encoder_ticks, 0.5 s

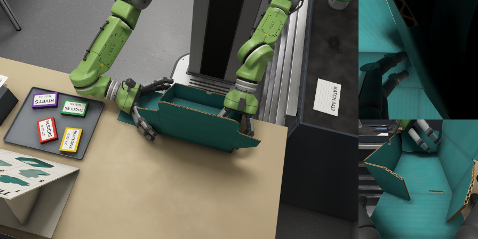R joints 16 14 36 21 113 -124 18, 528 -82 28, -2 97 -26, 100 2 3, 126, tips 18 -96 131, 18 95 133, -18 95 133, -18 -96 132. L joints -11 -30 51 80 9 -65 -61, 576 130 38, 73 -2 -68, 3 100 0, 34, tips 19 25 147, 18 -25 147, -18 -24 146, -18 25 146. Torso joints 708. Base. Camera 965 71 841, -45 -11 -88, -27 96 2
2226,2206,2458,2282,3339,634,2256,126,18,-96,131,18,95,133,-18,95,133,-18,-96,132,1920,1711,2626,2963,2151,1312,1357,34,19,25,147,18,-25,147,-18,-24,146,-18,25,146,708,0,0,2048

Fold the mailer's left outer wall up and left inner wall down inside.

2187,2193,2459,2302,3327,673,2231,126,18,-96,131,18,96,132,-18,96,132,-18,-97,132,1920,1711,2625,2963,2151,1313,1356,33,19,25,147,18,-25,146,-18,-24,146,-18,24,147,708,0,0,2048
